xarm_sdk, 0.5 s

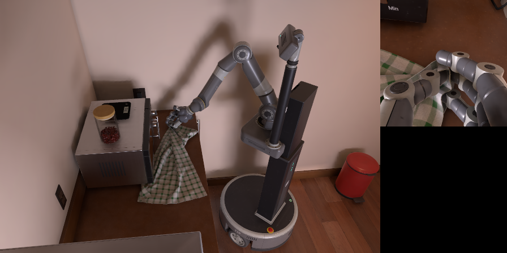R 594 317 954, 64 34 -69, 62 -76 19, 0, tips 0 -5 176, 30 -2 175, 0 15 181, -30 -7 172. Camera -479 1373 2166, 50 -58 -64, -77 -64 -1
arm.set_servo_cartesian([593.6, 316.9, 953.8, 164.5, -44.2, 50.0])
arm.set_gripper_position(0)
arm.move_thumb(0.0, -5.3, 175.7)
arm.move_index(30.3, -2.2, 175.3)
arm.move_middle(0.0, 14.7, 181.3)
arm.move_ring(-30.3, -6.9, 171.5)

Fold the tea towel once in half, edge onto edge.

arm.set_servo_cartesian([609.8, 310.3, 951.6, 165.0, -44.4, 51.0])
arm.set_gripper_position(2)
arm.move_thumb(0.0, 5.8, 169.8)
arm.move_index(30.3, -2.5, 175.2)
arm.move_middle(0.0, 0.5, 175.4)
arm.move_ring(-30.3, -0.7, 175.2)
